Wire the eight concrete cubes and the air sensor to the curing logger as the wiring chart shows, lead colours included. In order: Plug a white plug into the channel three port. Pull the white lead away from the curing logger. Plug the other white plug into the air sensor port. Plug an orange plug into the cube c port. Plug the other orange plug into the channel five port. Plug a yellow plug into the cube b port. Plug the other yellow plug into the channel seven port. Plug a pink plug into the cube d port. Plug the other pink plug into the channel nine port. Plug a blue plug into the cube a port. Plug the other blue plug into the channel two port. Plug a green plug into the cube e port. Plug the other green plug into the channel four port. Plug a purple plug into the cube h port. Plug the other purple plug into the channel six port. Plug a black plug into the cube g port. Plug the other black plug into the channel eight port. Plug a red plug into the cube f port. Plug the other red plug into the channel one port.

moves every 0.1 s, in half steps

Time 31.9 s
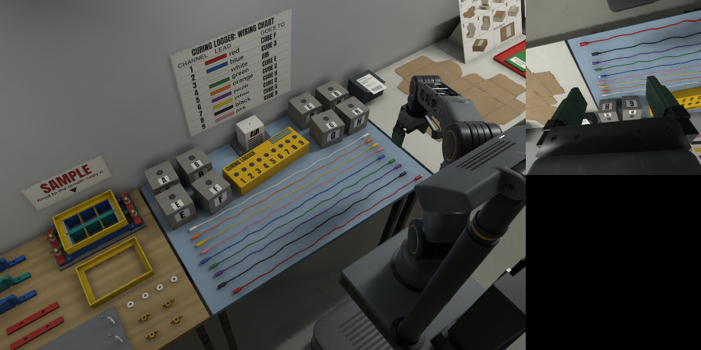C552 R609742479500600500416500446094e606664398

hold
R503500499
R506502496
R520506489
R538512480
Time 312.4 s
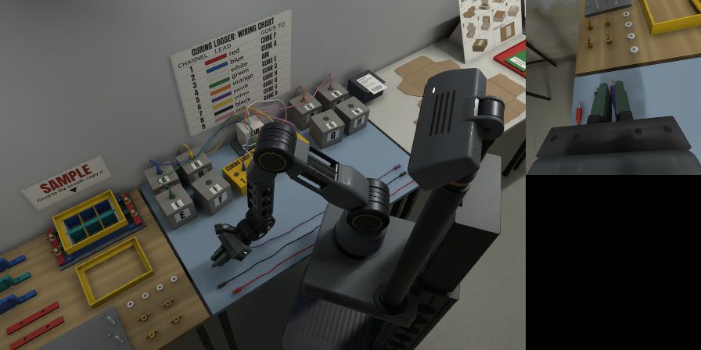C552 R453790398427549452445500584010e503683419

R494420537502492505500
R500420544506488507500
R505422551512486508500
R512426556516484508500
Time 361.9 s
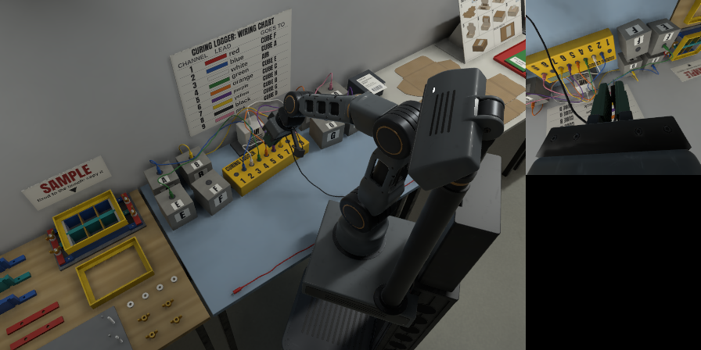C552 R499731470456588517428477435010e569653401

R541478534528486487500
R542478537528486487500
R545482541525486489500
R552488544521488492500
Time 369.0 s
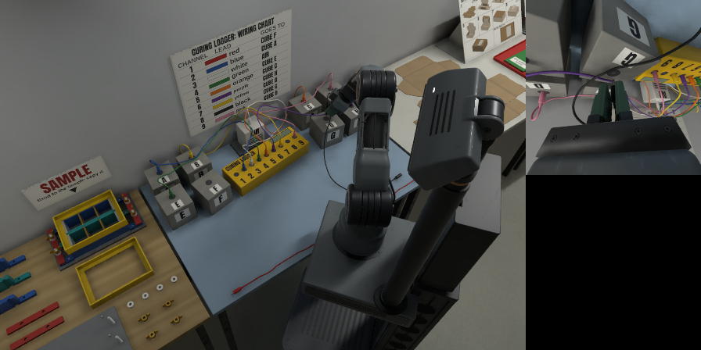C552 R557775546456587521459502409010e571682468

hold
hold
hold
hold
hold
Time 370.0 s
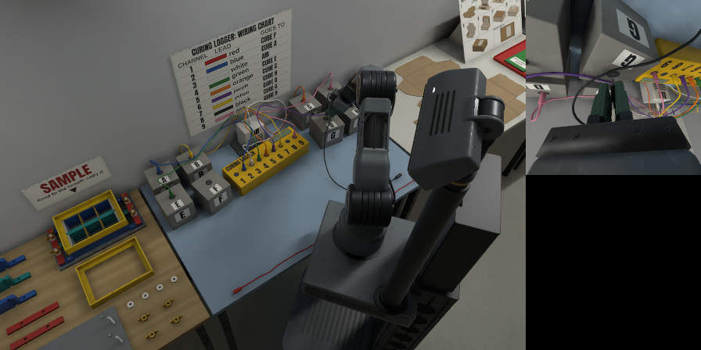C552 R557776546456587521459502409010e571682468

R502510496
R501512498
R500510500
R500510500
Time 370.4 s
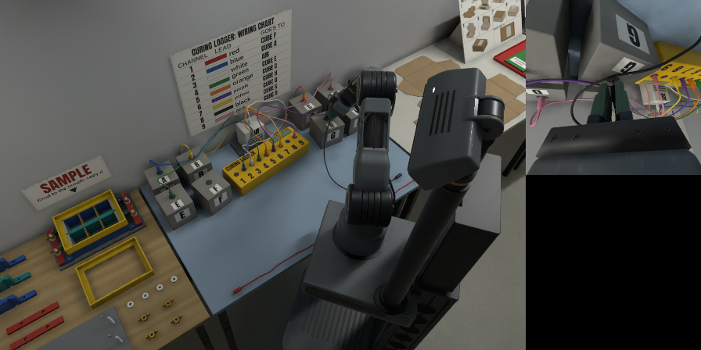C552 R557778546455587522459502409010e571683468

R502508501
R500510500
hold
R500506500
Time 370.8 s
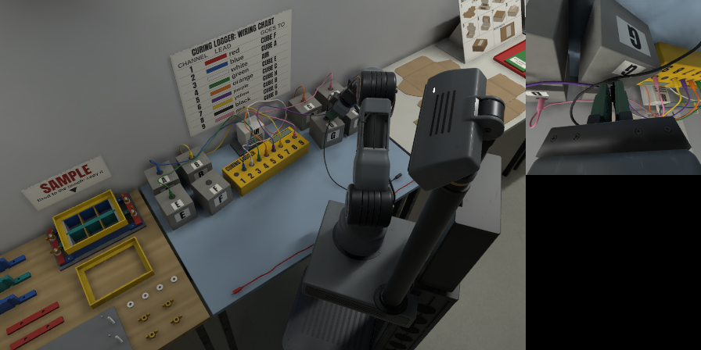C552 R557779546455586522459502409010e571683469

hold
hold
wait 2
R500504500
R500508500
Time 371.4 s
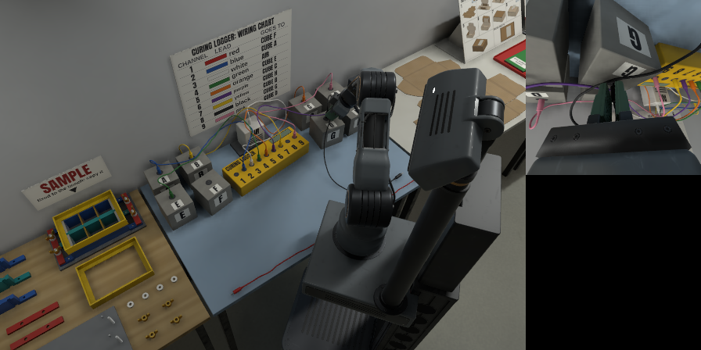C552 R557780546455586522459502409010e571684469

R501512498
R500514500
R500518500
R500520500
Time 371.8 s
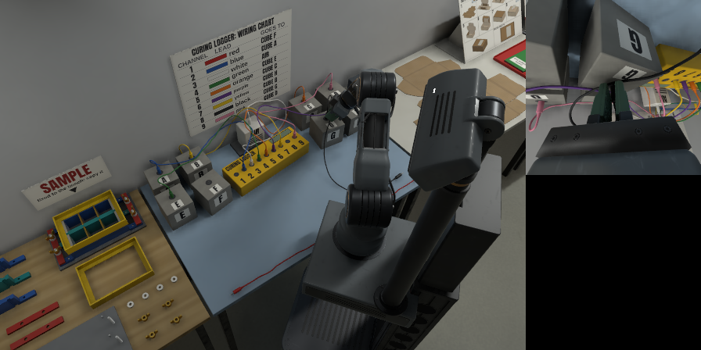C552 R557781546454586522459502409010e572684470

R500520500
R500518500
hold
hold
R500514500
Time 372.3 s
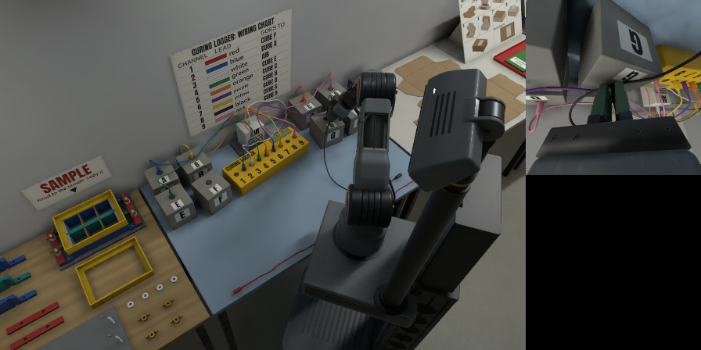C552 R557782546454586522459502409010e572685470

R500510500
R500506500
R500502500
R500500500
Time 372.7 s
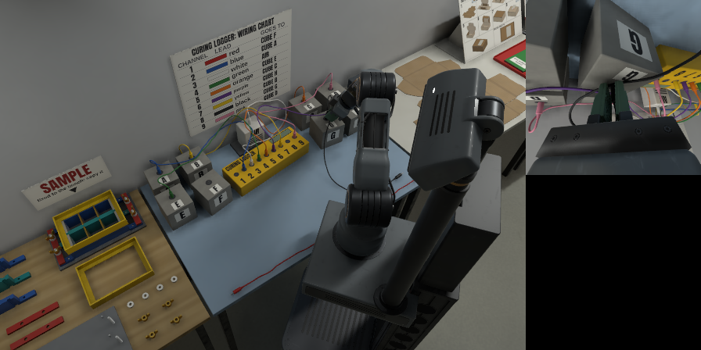C552 R557782546454586522459501409010e572685470

R500498500
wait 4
R501500498500500500514
R501500498500500500509
hold
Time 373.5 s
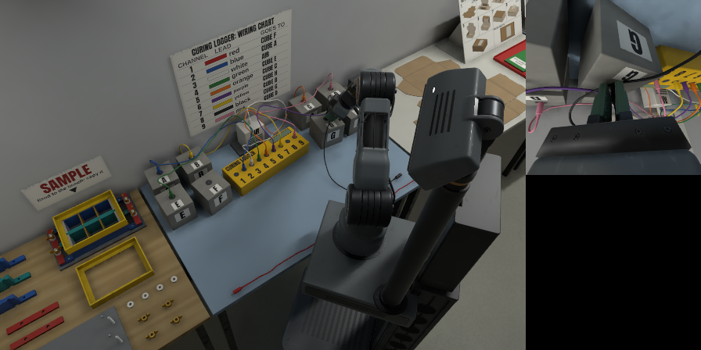C552 R557781546455587522459502409010e571684470

hold
hold
R500500500
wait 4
R500498500
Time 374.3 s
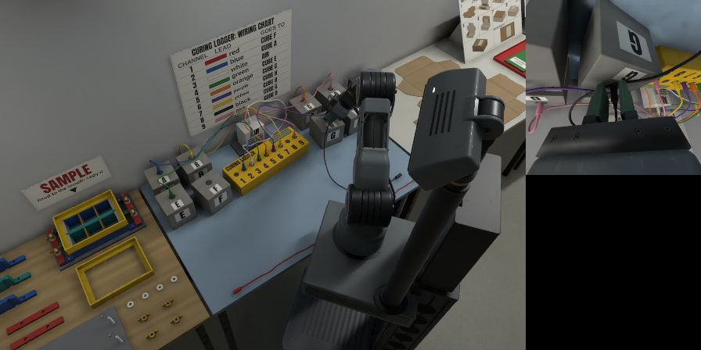C552 R557782545455587521459501409019e571684470

R501496498
R505488498
R511478496
R519468491
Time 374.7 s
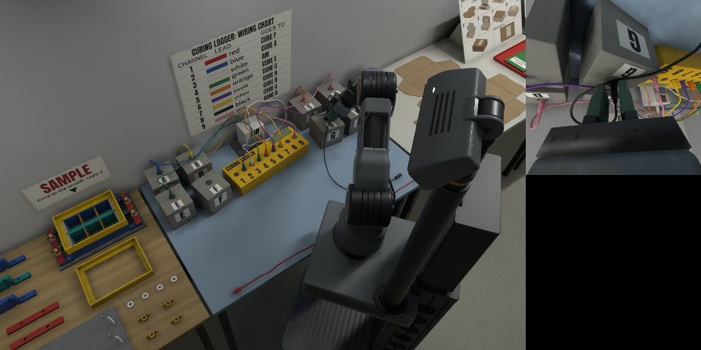C552 R558779545455587521459502409019e572683468

R528462487
R542462480499500497500
R553468471495498496500
R553478467489498491500
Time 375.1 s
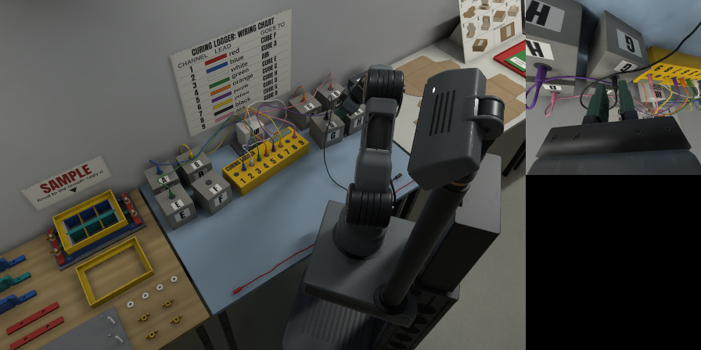C552 R566771541456588520460501408019e575678463

R547490464484496486500
R537500462478494481500
R531506461474494479500
R527508464473494477500
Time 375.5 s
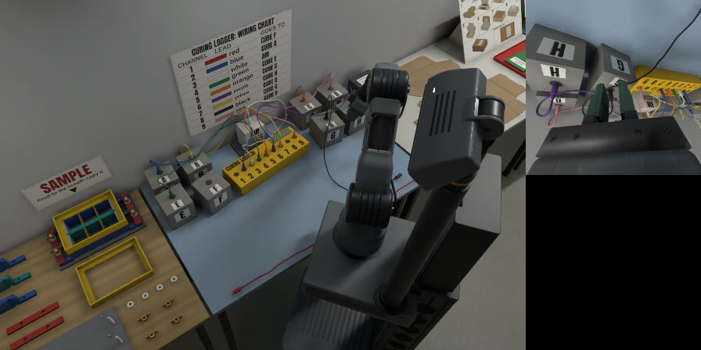C552 R575771533467594506462493408019e576676461

R527510466472494474500
R527510466475494473500
R527508466475492473500
R527506464476492471500
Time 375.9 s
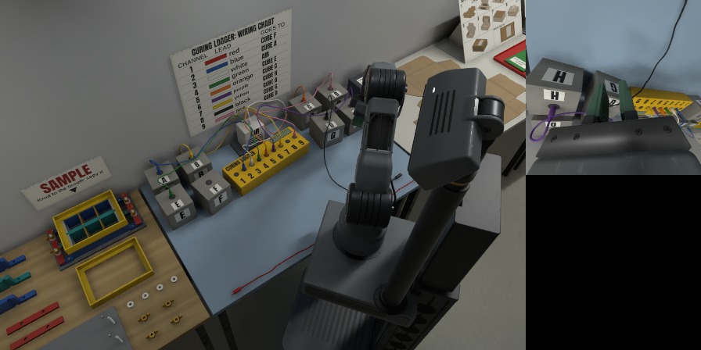C552 R581772525485598487464482408019e575677463

R528506467478492470500
R530506468478492470500
R531506466478492470500
R530504468481490469500
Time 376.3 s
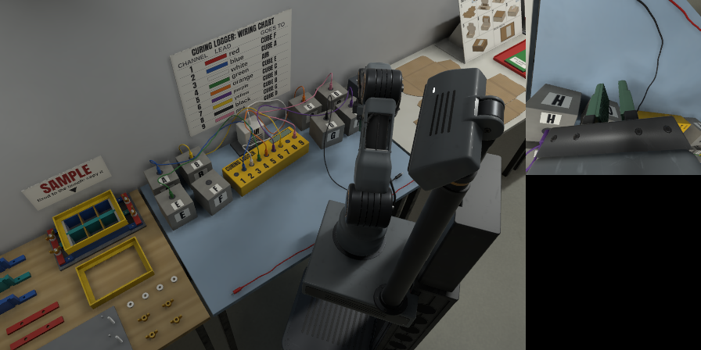C552 R587774518507595471465475410019e573678464

R532504468484490468500
R532504468484488468500
R533504471485488467500
R533504471486486467500
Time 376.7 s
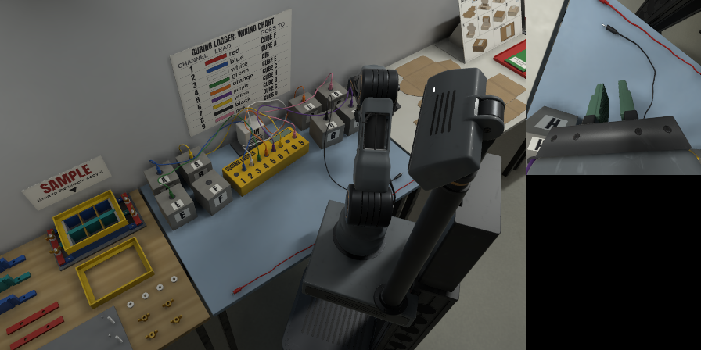C552 R594774512531587461466472410019e571678465

R532504473490486469500
R531504475492484470500
R531504477493482468500
R531504477493480468500
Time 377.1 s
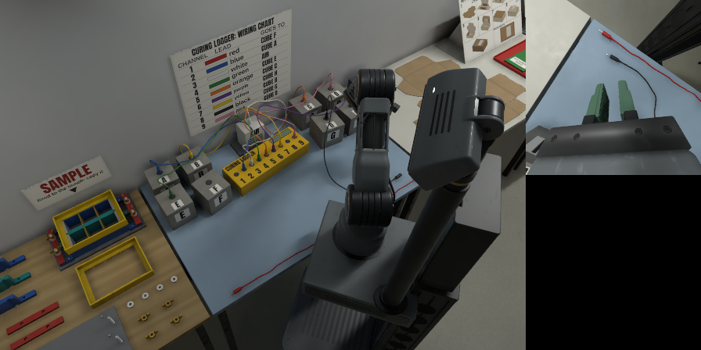C552 R601775506554575461470473408019e569679465

R530504478496478470500
R529504480497476472500
R529506480499476473500
R528508482500474476500
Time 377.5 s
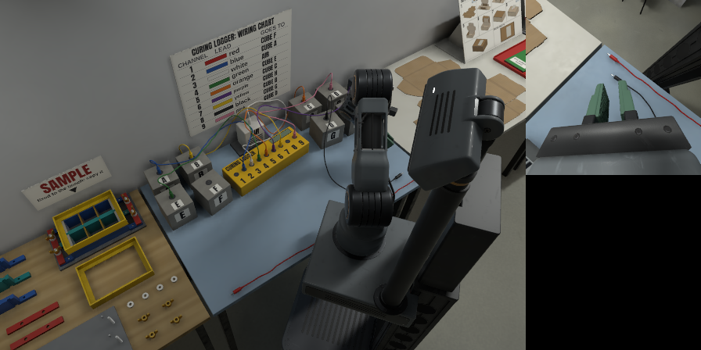C552 R607776502574560470481476405019e567679465

R527508484501472478500
R526508486505470480500
R525512485506468483504
R522514486507466485500
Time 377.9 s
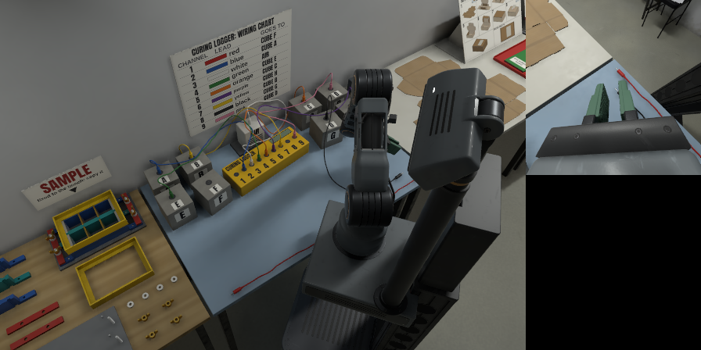C552 R613778498586549489499480402019e567678465

R520516485507466490500
R517516486510464493500
R515518487508464497497
R512520488508464502500
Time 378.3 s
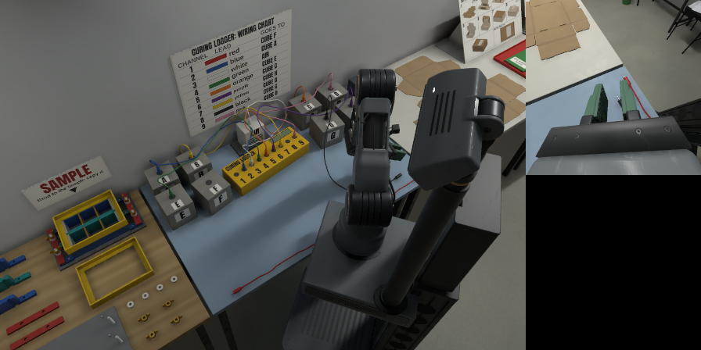C552 R616782495589544514523485404023e570678465

R512522488509466504500
R509524489510466507507
R505526489508466510500
R503530488506470511500
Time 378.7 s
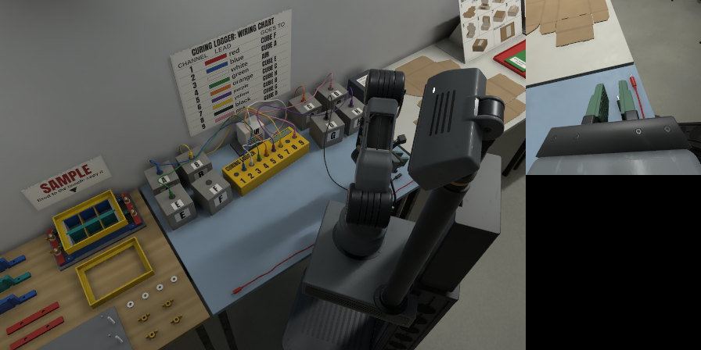C552 R618787493580547538546493412020e576679465

R503534488506474511500
R502540492505482509500
R500544496504490506500
R500540500501494503500
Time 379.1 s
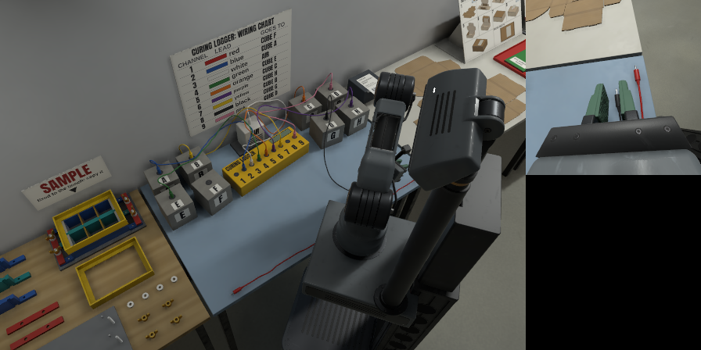C552 R619795491571550550558500419020e584686468

R502532501
R500520500
R500510500
hold
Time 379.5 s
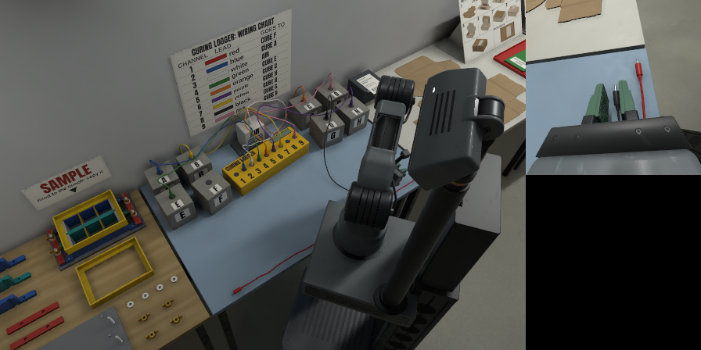C552 R619800491570550551559500419020e586690471

R500500500
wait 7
R500502500
R500504500
R498510499
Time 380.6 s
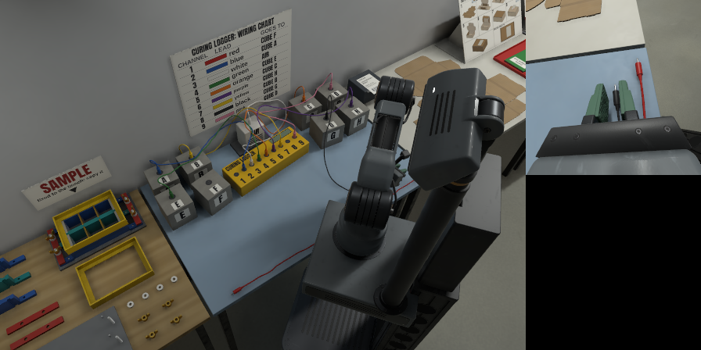C552 R619801491570550551559500419020e586691471

R498514499
R498518499
R498516499
R498514499
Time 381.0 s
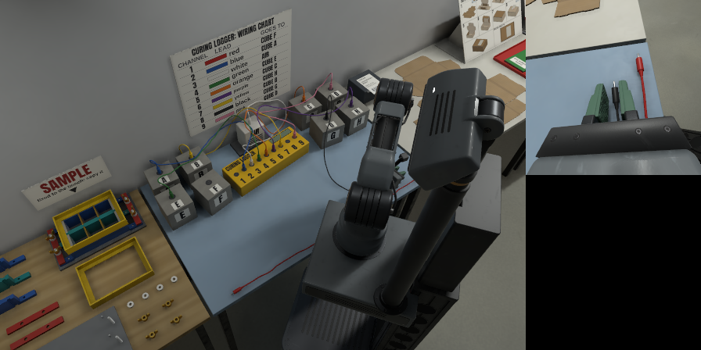C552 R618804491570550551559500419020e586694473

R498510499
R500506500
hold
hold
R501500498500500500480
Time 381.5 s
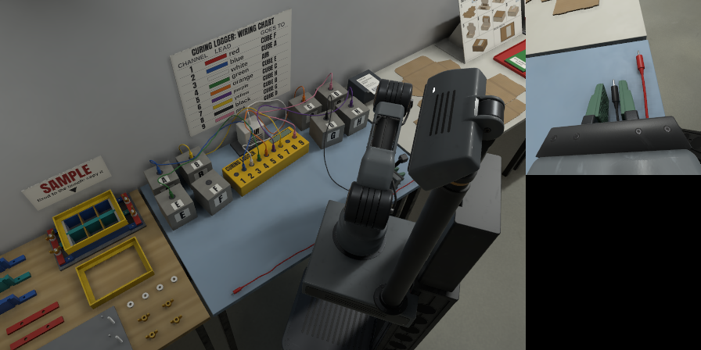C552 R618805491570550551559500419020e586696474

hold
hold
hold
hold
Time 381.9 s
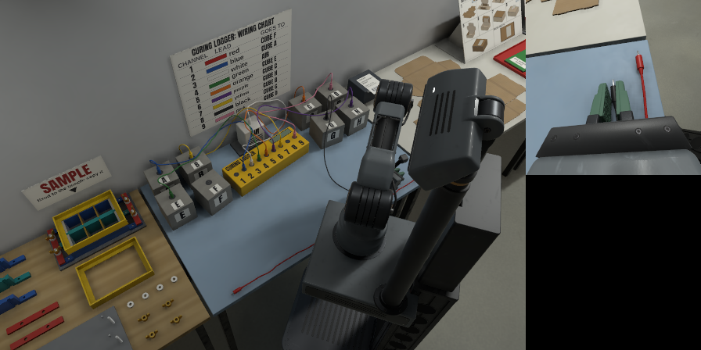C552 R618805491570550551559500419011e586696474

hold
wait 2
R499498502
R499492502
R499482502
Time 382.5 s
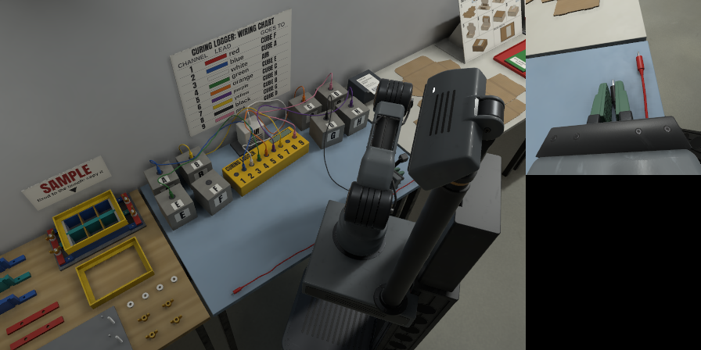C552 R618804491570550551559500419010e586695473

R498470504
R497452512501502498500
R496436518502504496500
R499426526500508496500
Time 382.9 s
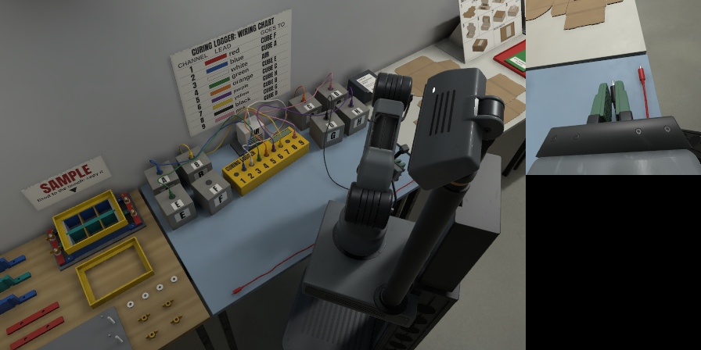C552 R618793494572549550557499418010e582686469

R504418530501512494500
R504414530504518495500
R503414528507524499500
R500420524509528504500
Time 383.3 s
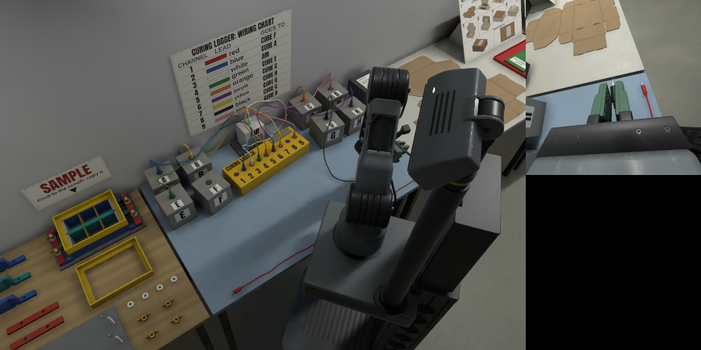C552 R619775500579546540545501411010e575672458

R499428517512530508500
R495438511513530510500
R492448507514530513500
R490456507515528516500
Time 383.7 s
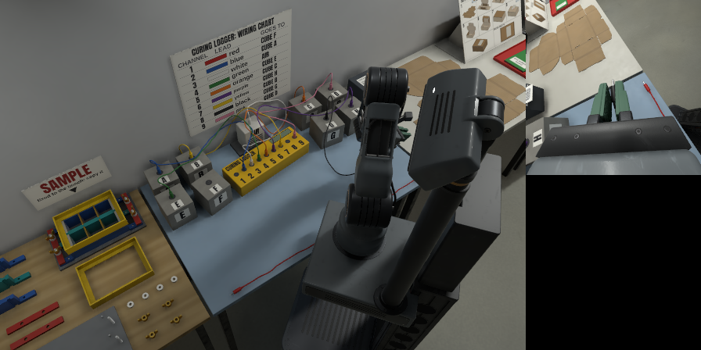C552 R617763502582550527524513404010e570665448

R488462503516526518500
R484466501515526520500
R481470502515526520500
R480472504516524523500
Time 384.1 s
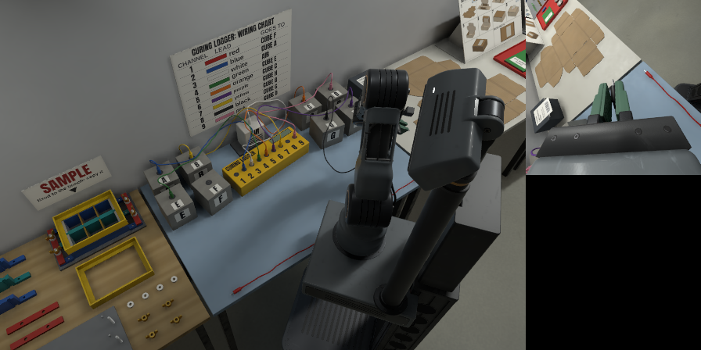C552 R614756503579559518503526404010e568661442

R479474502516524523500
R476476500516522523500
R472478503516522523500
R471478506518522524500
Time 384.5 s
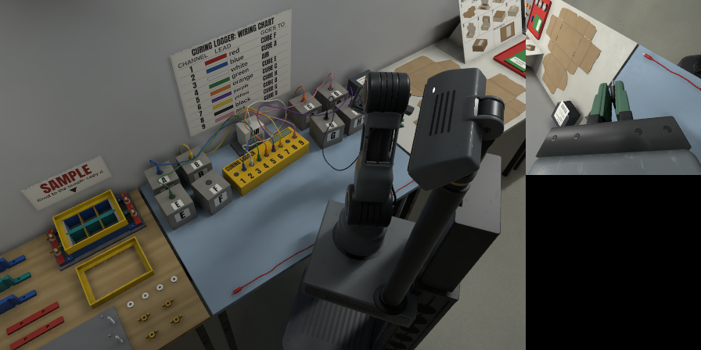C552 R608751503571569514482537409010e567658436

R471480506517522525500
R470478508517520525500
R469478510515520525500
R466478511517518525500
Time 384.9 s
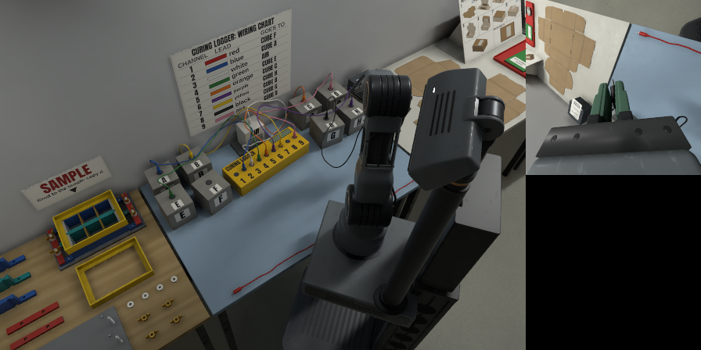C552 R602746505559579513462542418010e566656431

R465478510516518527500
R462476511516518527500
R461476513516518527500
R460476515516518527500
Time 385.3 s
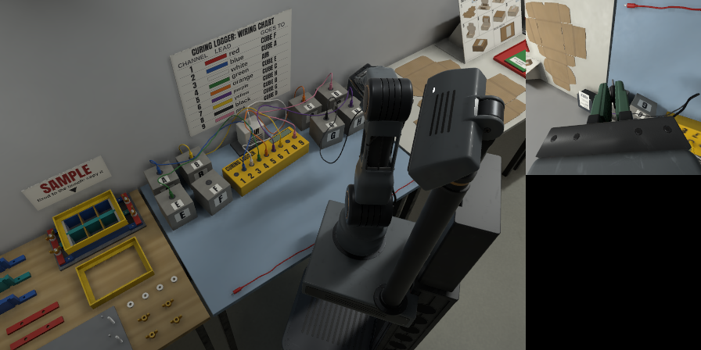C552 R594741508545588517443543430010e565655426

R460474515515516529500
R459472517515516529500
R459470518515516529500
R459468518515516529500
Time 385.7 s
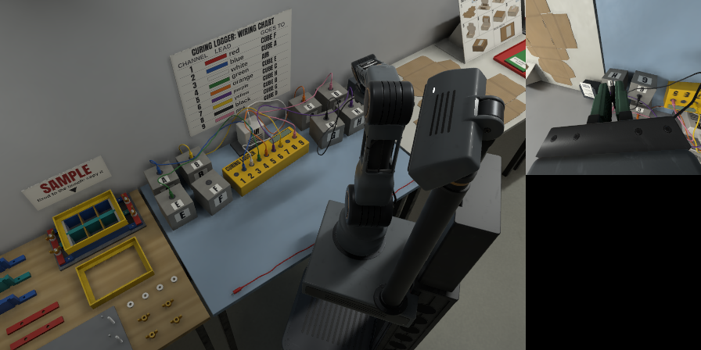C552 R585735511528593523427537442010e565654423

R459466518517514530500
R458464516517514530500
R458462516515514529500
R457458518514512531500
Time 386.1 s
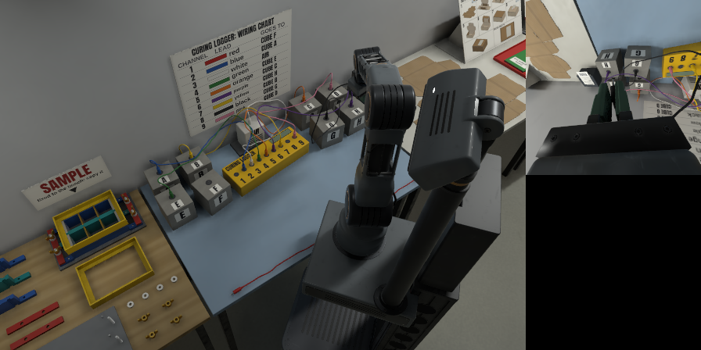C552 R576728515511594532415526454010e565654419

R459456518514512531500
R459452518516512532500
R457454518514510531500
R451452521513506528500
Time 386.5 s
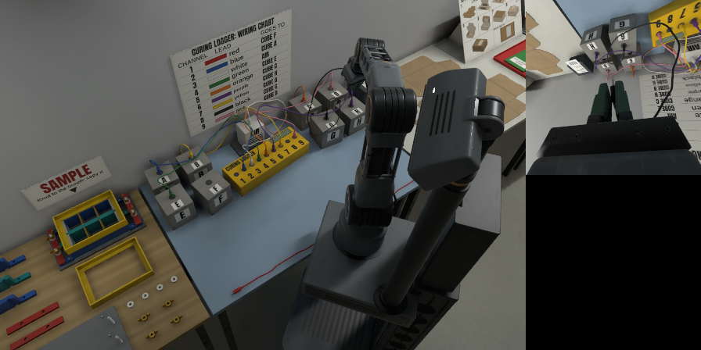C552 R567718519494590542408511463010e564653416

R445454523511502525500
R437454528507494519500
R429456531504486511500
R420456536504478506500
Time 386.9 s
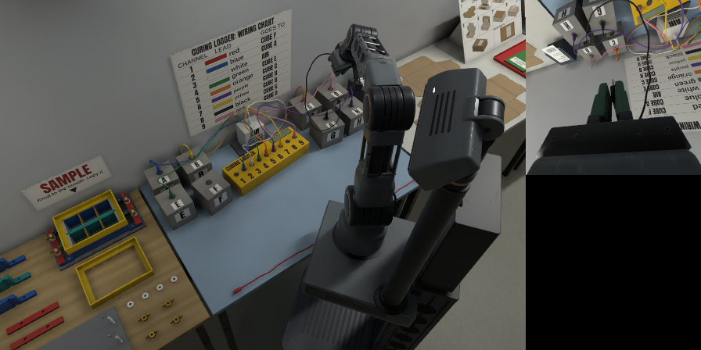C552 R553708525481587545409502458010e564653418

R413460537501474503500
R411464536501472503500
R412474534499472502500
R414492529500474500500
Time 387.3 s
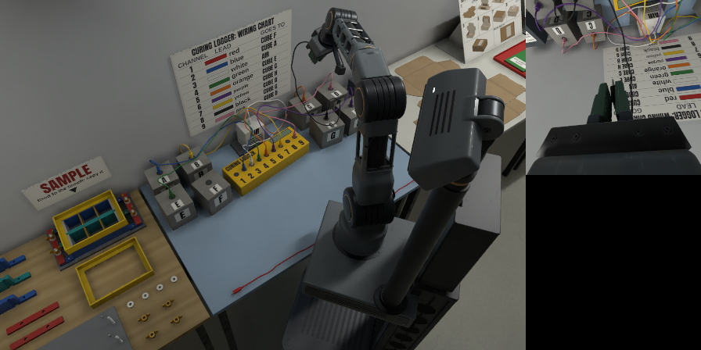C552 R535701533472587540419501441010e561655427

R416512525502478501500
R417532522502482501500
R424548516502484501500
R443564505500488500500
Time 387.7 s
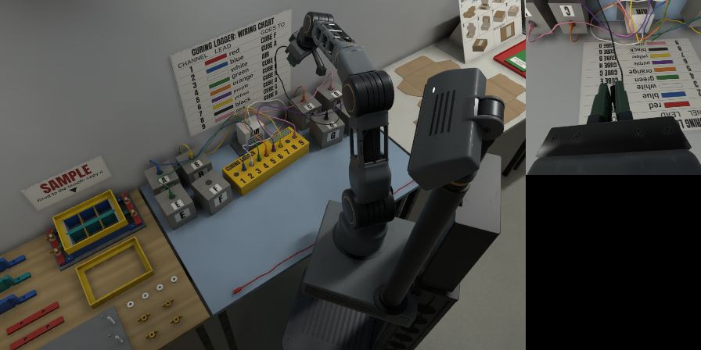C552 R518709537467587537428502431010e557659436

R462574496499492502500
R483584485
R495592478500498500500
R504596473
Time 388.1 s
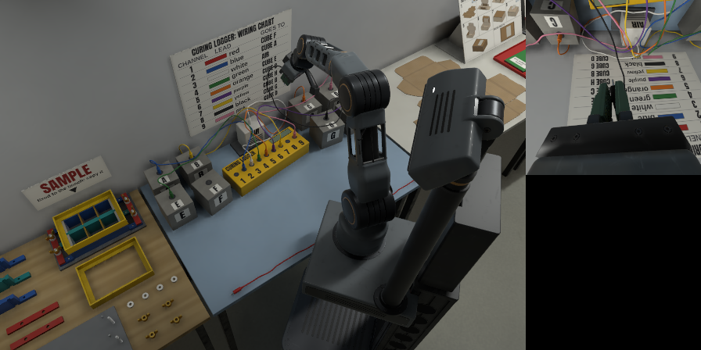C552 R514727533465587536430501429010e555660438

R508598473
R510600474
R511600476
R509600480
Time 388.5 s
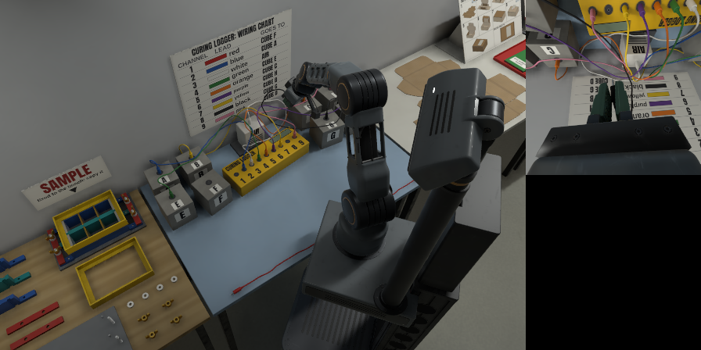C552 R516749528465587536430501429010e554661440

R508600482
R507598485
R508594488
R505588494
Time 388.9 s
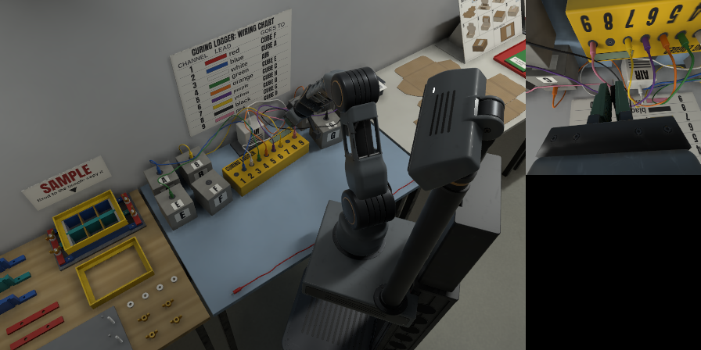C552 R518769525465587536430501429010e552666448

R502580496
R501564498
R501550498
R502534501
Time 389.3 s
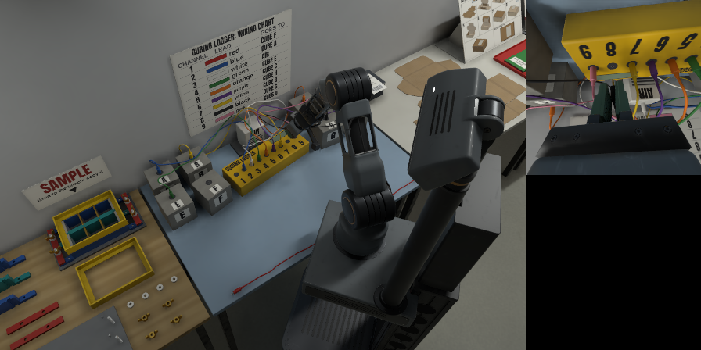C552 R518782525465587536430501429010e550672456

R500524500
R500512500
R498506499
hold
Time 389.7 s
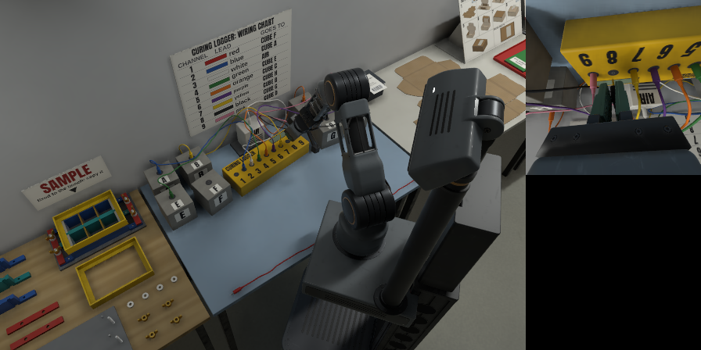C552 R518785525465587536430501429010e549674458

hold
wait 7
R500502500
R499506502499500502500
R499510502
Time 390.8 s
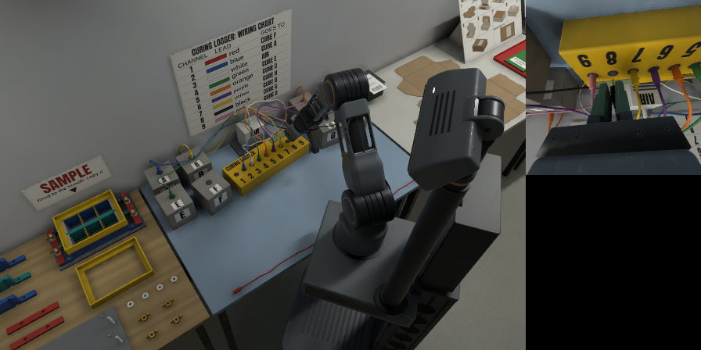C552 R518785525465587535430500429010e549674459

R500512500501500503500
R498514499
R498512499499500502500
R499510502
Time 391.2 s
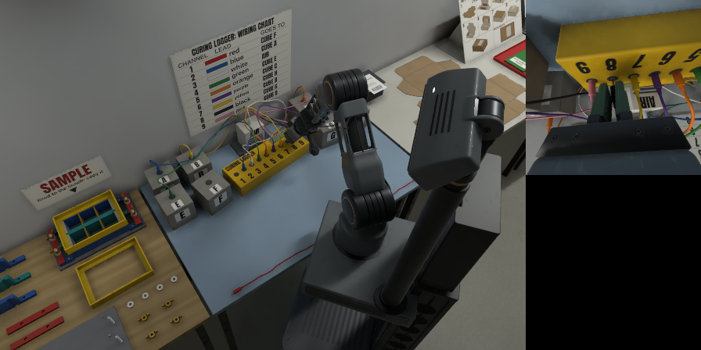C552 R517788525464586535429499429010e549676460

R502508501
R500508500
R500510500
hold
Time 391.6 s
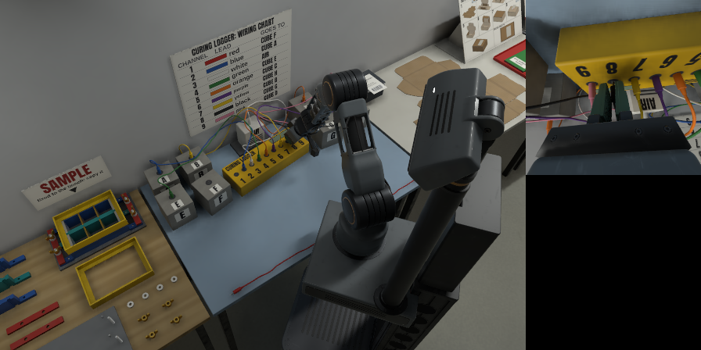C552 R517789525463586535430499429010e549676461

hold
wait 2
R500504500
R500508500
R500512500
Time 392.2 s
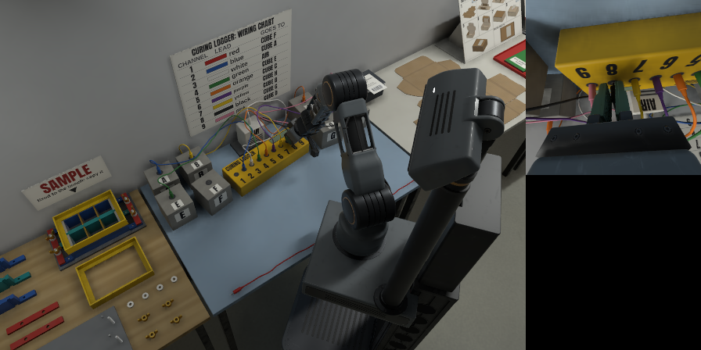C552 R517790525463586535430499429010e548677462

R500514500
R499516502
R499520502
R499520502
